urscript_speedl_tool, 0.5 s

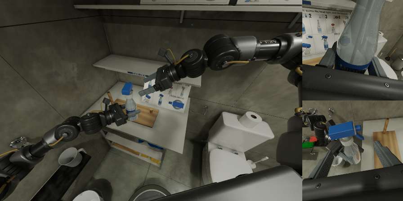R -30 262 361, -84 53 11, 13 0 99, 88. L -87 406 362, 80 18 58, 59 0 -81, 56. Base. Head -11 44. Camera 1588, 0 70 72, 100 0 0

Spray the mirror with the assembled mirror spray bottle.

speedl(in_tool([-0.002, 0.000, -0.002, 0.00, 0.00, 0.00]), a=5) # right
rq_move(52) # right
speedl(in_tool([-0.001, 0.000, 0.001, 0.00, 0.00, 0.00]), a=5) # left
rq_move(145) # left
set_base([-0.289, 0.039, -0.560])
set_head([0.00, 0.00])
